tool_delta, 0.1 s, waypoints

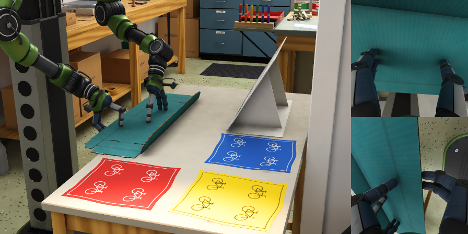R -224 629 1641, 45 87 -19, -80 49 35, 43, tips 0 -31 130, 12 29 130, -12 29 130. L -82 605 1750, 0 100 1, -33 1 -94, 126, tips 0 75 146, 12 -74 147, -12 -74 147. Base. Camera 621, 0 34 94, 100 1 0

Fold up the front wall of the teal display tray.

R500492504503500500500t500500500i500500500m500500500 L500498513503499498491t500494502i500509503m500509503 B500500500
